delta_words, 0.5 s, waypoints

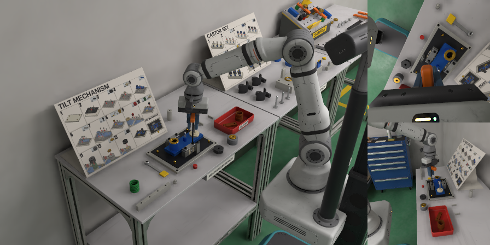R 35 940 1337, -1 100 0, -99 -1 11, 17. Camera 1081, 0 57 82, 100 0 0

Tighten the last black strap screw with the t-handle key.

R right 4 away 2 tipaway 1 ccw 69 close 17
